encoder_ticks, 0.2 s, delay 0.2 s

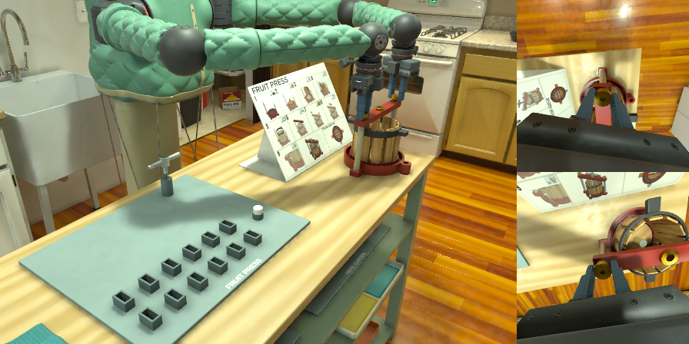R joints 91 21 -90 83 -90 90 -122, 871 20 199, 0 0 -100, -6 100 0, 28. L joints 89 43 -88 90 89 -92 121, 873 246 202, 0 0 -100, 96 -27 0, 28. Torso joints 698. Base. Camera 1396 -1097 615, -57 69 -45, 77 63 0
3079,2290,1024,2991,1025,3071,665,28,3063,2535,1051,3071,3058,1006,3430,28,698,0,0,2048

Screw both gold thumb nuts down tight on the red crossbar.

3078,2288,1025,2988,1024,3072,1267,0,3063,2536,1050,3070,3059,1009,2832,0,700,0,0,2048
